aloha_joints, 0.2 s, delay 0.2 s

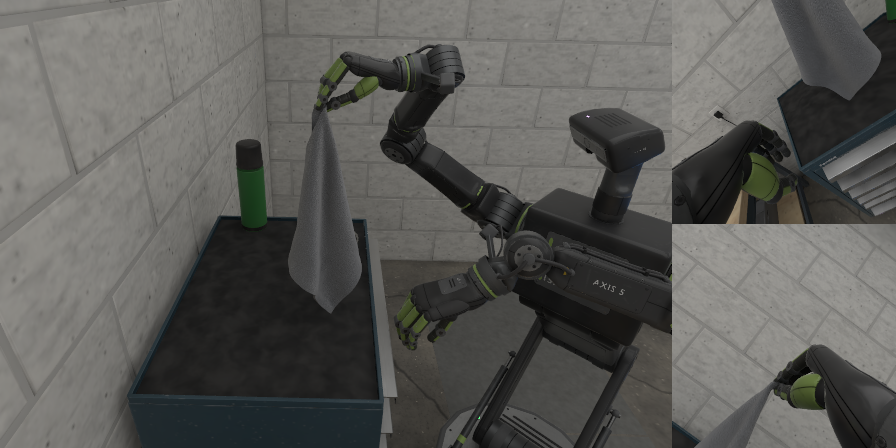R joints 138 45 -81 84 41 -95 49, 514 -373 472, 60 -41 -68, 56 -39 73, 0, tips 17 46 124, 23 56 127, 6 43 123, -12 46 122, -28 49 109. L joints 112 12 -89 80 89 -57 31, 535 -108 141, 12 -12 -99, -71 69 -17, 26, tips 15 -26 124, 21 -67 125, 4 -68 125, -13 -68 122, -27 -69 110. Torso joints 349. Camera 1040 188 673, -61 -62 -49, -72 70 2
[1.961, 0.208, -1.560, 1.403, 1.546, -0.992, 0.544, 0.27, 0.015, -0.026, 0.124, 0.021, -0.067, 0.125, 0.004, -0.068, 0.125, -0.013, -0.068, 0.122, -0.027, -0.069, 0.110, 2.402, 0.782, -1.419, 1.465, 0.715, -1.661, 0.851, 0.00, 0.017, 0.046, 0.124, 0.023, 0.056, 0.127, 0.006, 0.043, 0.123, -0.012, 0.046, 0.122, -0.028, 0.049, 0.109, 0.349]

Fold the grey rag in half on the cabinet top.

[1.961, 0.208, -1.560, 1.403, 1.546, -0.992, 0.544, 0.27, 0.015, -0.026, 0.124, 0.021, -0.067, 0.125, 0.004, -0.068, 0.125, -0.013, -0.068, 0.122, -0.027, -0.070, 0.110, 2.402, 0.781, -1.419, 1.465, 0.715, -1.661, 0.852, 0.00, 0.020, 0.080, 0.106, 0.020, 0.031, 0.116, 0.005, 0.037, 0.120, -0.012, 0.046, 0.122, -0.028, 0.049, 0.109, 0.349]
